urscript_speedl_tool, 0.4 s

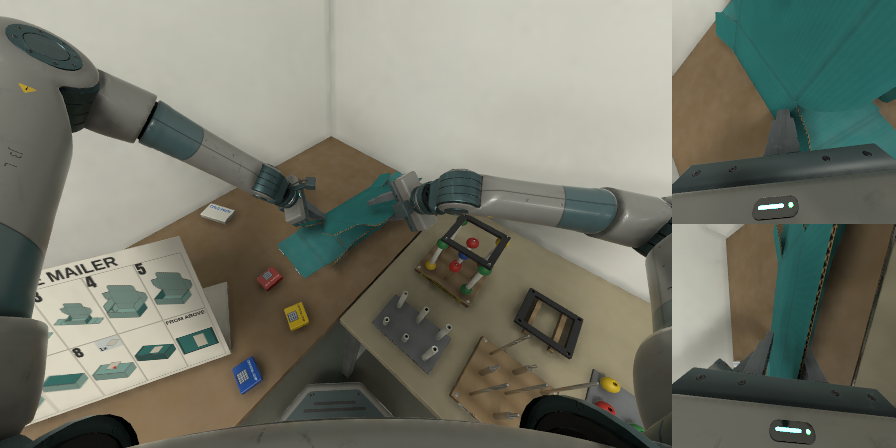R 114 498 468, -44 73 52, 47 68 -56, 39. L -51 581 518, 43 83 34, 22 27 -94, 0. Base. Head -2 50. Camera 626, 0 77 64, 100 0 0

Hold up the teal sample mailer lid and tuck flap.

speedl(in_tool([0.047, -0.045, 0.002, 0.03, 0.00, -0.01]), a=5) # right
rq_move(225) # right
speedl(in_tool([0.001, 0.000, 0.000, 0.00, 0.00, 0.00]), a=5) # left
rq_move(255) # left
set_base([0.000, 0.000, 0.000])
set_head([0.00, 0.00])
